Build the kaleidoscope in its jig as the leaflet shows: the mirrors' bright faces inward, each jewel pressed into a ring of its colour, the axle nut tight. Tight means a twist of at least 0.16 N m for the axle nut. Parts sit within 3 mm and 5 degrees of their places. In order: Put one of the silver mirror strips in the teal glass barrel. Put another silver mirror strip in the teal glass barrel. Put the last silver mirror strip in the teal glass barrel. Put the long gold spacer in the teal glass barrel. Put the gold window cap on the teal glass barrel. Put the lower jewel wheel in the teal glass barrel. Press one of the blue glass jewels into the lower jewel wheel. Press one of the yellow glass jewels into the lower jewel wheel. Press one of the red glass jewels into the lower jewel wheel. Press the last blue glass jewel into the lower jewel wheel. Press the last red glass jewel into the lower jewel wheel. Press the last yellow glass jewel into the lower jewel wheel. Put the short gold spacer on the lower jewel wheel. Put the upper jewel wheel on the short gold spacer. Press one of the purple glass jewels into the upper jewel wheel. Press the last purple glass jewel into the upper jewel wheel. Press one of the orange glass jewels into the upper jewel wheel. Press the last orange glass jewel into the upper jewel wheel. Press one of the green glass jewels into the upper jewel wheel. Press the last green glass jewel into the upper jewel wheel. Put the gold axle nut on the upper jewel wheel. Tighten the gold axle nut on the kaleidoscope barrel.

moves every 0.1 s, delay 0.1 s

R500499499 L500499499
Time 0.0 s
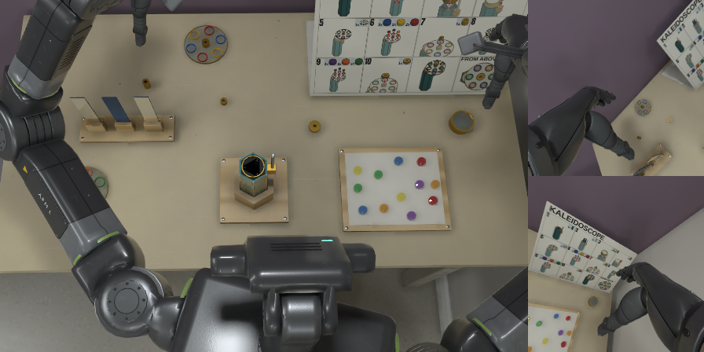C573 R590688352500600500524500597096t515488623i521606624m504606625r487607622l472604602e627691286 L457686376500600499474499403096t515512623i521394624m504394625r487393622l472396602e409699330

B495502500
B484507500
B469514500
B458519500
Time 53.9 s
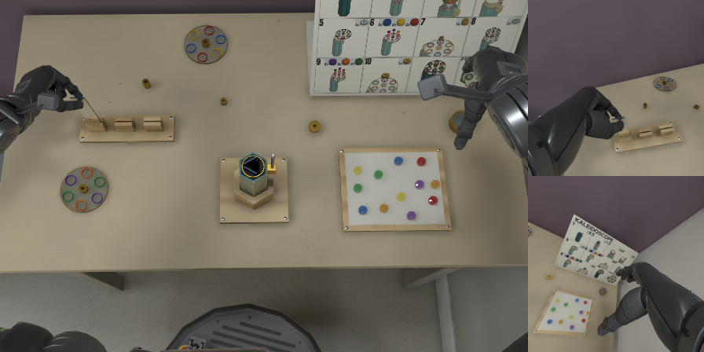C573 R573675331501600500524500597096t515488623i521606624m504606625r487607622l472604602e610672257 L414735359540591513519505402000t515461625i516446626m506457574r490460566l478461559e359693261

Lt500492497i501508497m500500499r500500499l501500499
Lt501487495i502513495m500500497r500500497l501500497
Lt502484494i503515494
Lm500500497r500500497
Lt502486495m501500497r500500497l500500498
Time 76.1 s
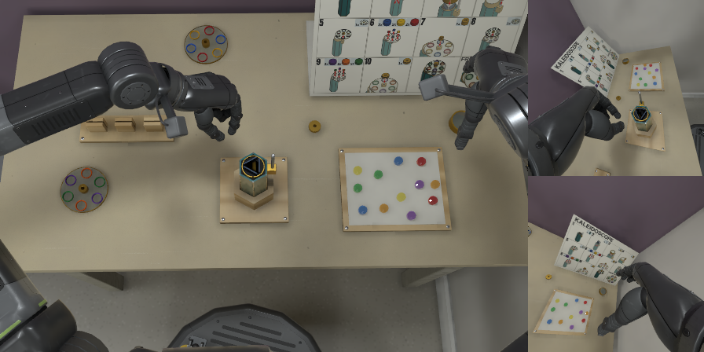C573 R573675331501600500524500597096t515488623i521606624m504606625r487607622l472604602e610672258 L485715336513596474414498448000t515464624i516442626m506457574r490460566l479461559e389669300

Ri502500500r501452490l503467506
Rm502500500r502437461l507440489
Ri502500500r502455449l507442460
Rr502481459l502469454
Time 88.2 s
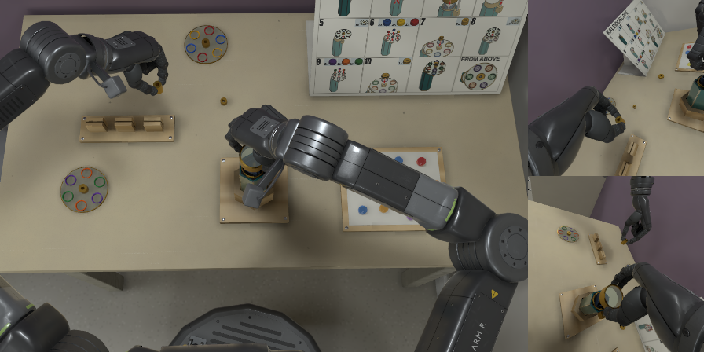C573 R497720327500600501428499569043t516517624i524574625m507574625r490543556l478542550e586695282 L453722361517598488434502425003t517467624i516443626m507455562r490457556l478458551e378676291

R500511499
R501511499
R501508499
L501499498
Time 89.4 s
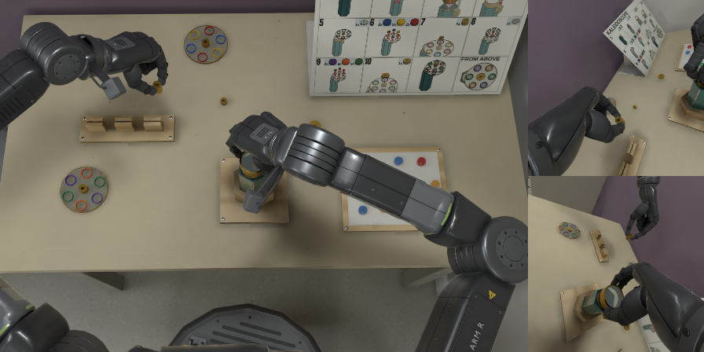C573 R497726327500600501428499569042t515517624i524573625m506574625r490543556l478542551e586699281 L453722361517598488434502425003t516466624i516443626m507455562r490457556l478458551e377676291

R500503499l501500500
R500503499
R501504499
R501504499
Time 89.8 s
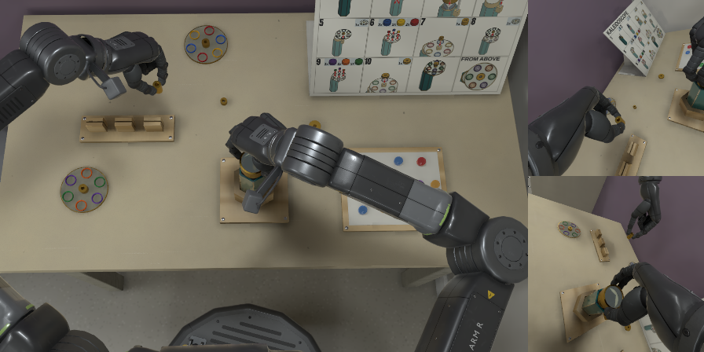C573 R497728327500600501428499569042t515517624i524573626m506574625r490543556l478542551e586700281 L453722361517598488434502425003t516466624i516443626m507455562r490457556l478458551e377676291

R501504499
R501503499
R501502498
R501501498
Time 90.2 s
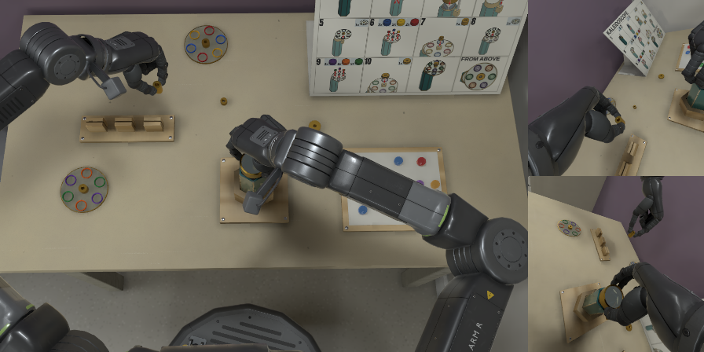C573 R497730327500600501428499569042t515517624i524573626m506574625r490543556l478542551e586701281 L453722361517598488434502425003t516466624i516443626m507455562r490457556l478458551e377676291

R501501499
hold
R500500499
R500501499
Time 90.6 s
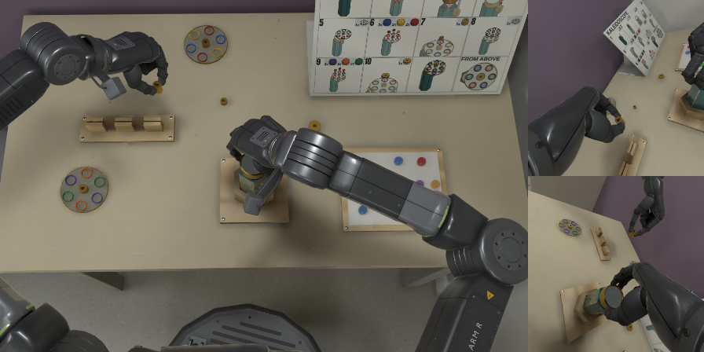C573 R497731327500600501428499569042t515517624i524573626m506574625r490543556l478542551e587702281 L453722361517598488434502425003t516466624i516443626m507455562r490457556l478458551e377676291

hold
R501500499
R501500499
hold
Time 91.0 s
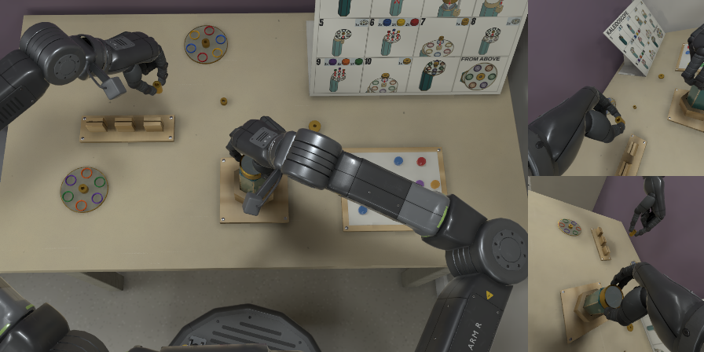C573 R497732327500600501428499569042t515517624i524573626m506574625r490543556l478542551e586702281 L453722361517598488434502425003t516466624i516443626m507455562r490457556l478458551e377676291

R501500499t504533491i497484496m500483494
R501500499
R501501499
hold
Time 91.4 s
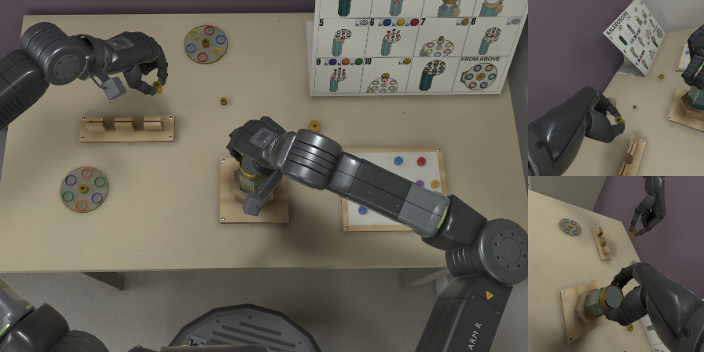C573 R497732327500600501428499569042t516517624i523573626m507573625r490543556l478542551e586702281 L453722361517598488434502425003t516466624i516443626m507455562r490457556l478458551e377676291

R501502499
R501499499
hold
hold
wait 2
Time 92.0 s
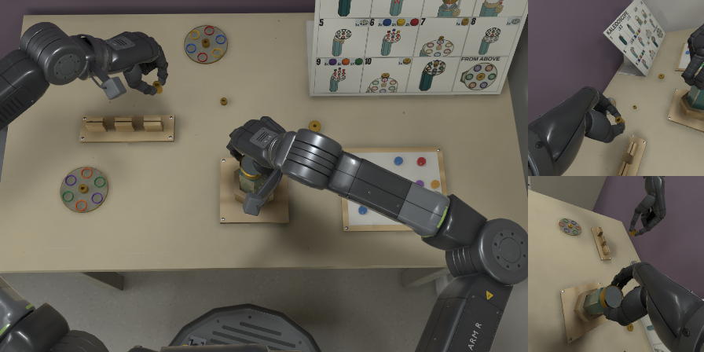C573 R497732327500600501428499569042t516517625i523573625m507573625r490543556l478542551e586702281 L453722361517598488434502425003t516466624i516443626m507455562r490457556l478458551e378676291

hold
R501500499
R501503499
R501505499
R501505499
R501506499
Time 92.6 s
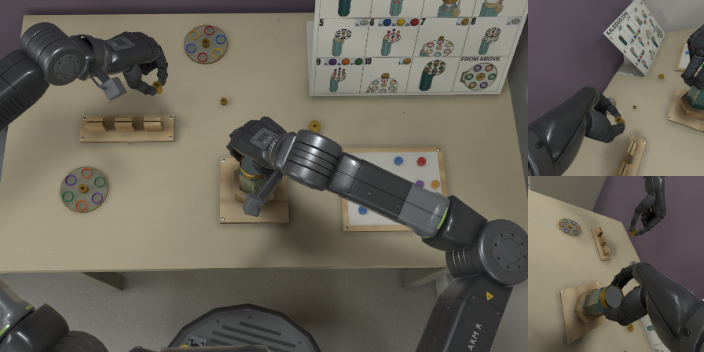C573 R497732327500600501428499569042t516517624i523573625m507573625r490543556l478542551e587703281 L453722361517598488434502425003t516466624i516443626m507455562r490457556l478458551e377676291

hold
R501507499
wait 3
R502506499
Rt501533490i499485496m499484495
hold
hold
R501499499500500500500
hold
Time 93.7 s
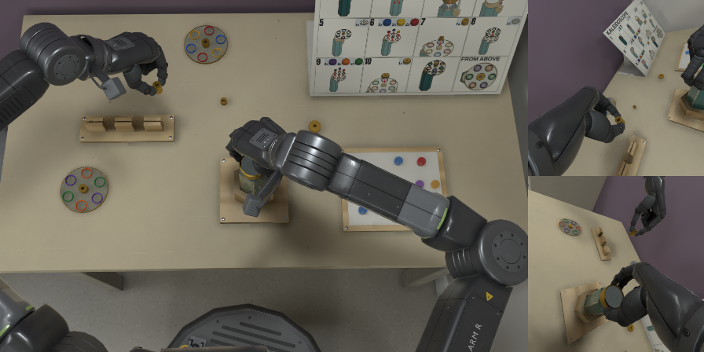C573 R497732327500600501428499569042t516517624i524573625m506573625r490543556l478542551e587703281 L453722361517598488434502425003t516466624i516443626m507455562r490457556l478458551e378676291

hold
hold
R501499498
hold
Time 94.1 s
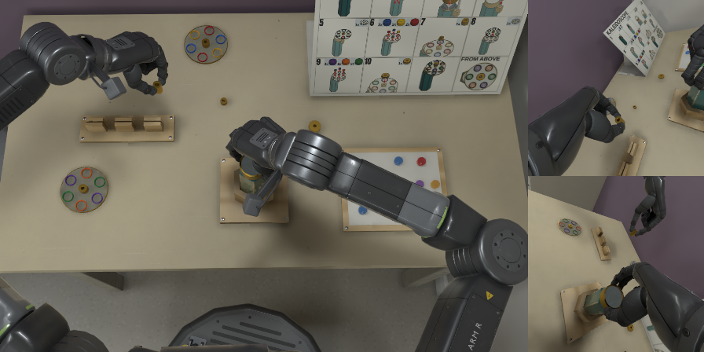C573 R497732327500600501428499569042t515517624i524573625m506573625r490543556l478542551e587702281 L453722361517598488434502425003t516466624i516443626m507455562r490457556l478458551e378676291

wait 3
Rt501517497i499492499m500492498
Rt501500500i500499500m500499500
Rt500499500i500501500m500501500
Rt500499500i500501500m500501500
Rt500499500i500502500m500502500
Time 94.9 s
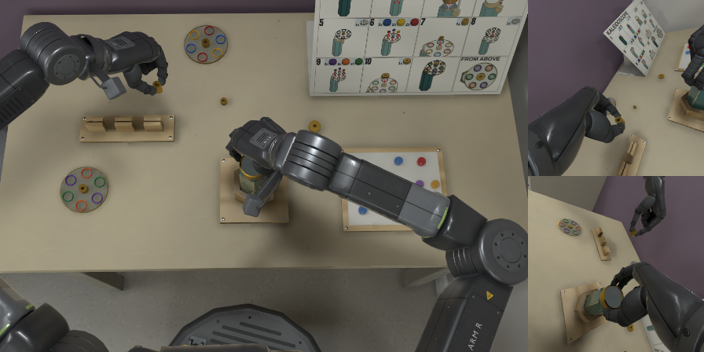C573 R497732327500600501428499569046t516514624i524575625m506575625r490543556l478542551e587702281 L453722361517598488434502425003t516466624i516443626m507455562r490457556l478458551e377676291

Rt500498500i500502500m500502500
R500499499t500493500i500509500m500509500r500498503l500498502
Ri500510500m500509500r500499503l500499503
Ri500507500r500498506l501498506
Rt499499500r500499503l500500504
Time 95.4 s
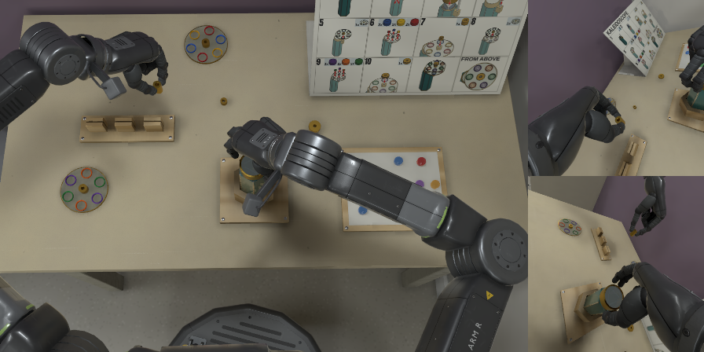C573 R497732327500600501428499569061t516508624i524584625m506584625r490542558l478541553e587702281 L453722361517598488434502425003t516466624i516443626m507455562r490457556l478458551e377676291

Rr500500502l500500502
Rr500498503l500500502
hold
Rr500499503
R501498499r500500502l500500501
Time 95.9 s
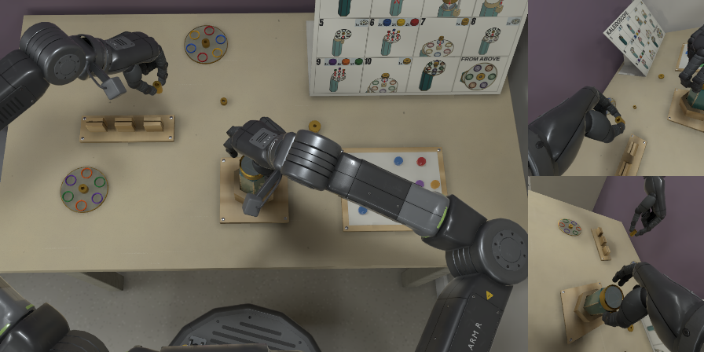C573 R497732327500600501428499569062t515508624i524585625m506585625r490540563l478540558e586702281 L453722361517598488434502425003t516466624i516443626m507455562r490457556l478458551e377676291

R502498499
R502495499r500501501
R501491499l501499501
R501486499
